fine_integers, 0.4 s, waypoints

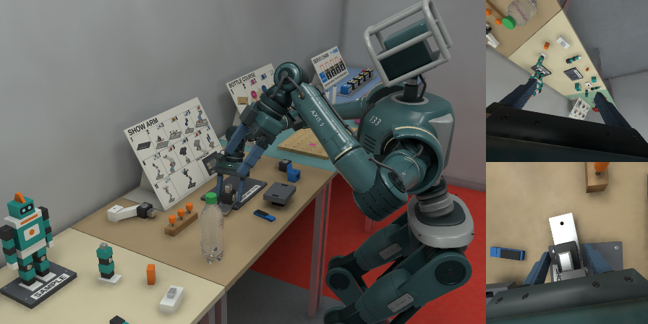R 564 -43 39, 7 33 -94, 98 -20 0, 65. L 441 443 405, 52 24 -82, -42 91 0, 110. Base. Camera 245 1434 861, 16 -89 -42, -98 -18 0
56409,-4279,3949,-22401,-18367,-3951,6515,44097,44252,40497,-5403,24843,1709,11000,0,0,0

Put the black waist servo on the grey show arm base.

56494,-4321,4038,-22419,-18249,-3999,2702,44127,44328,40403,-5401,24843,1709,11000,-43,1,2
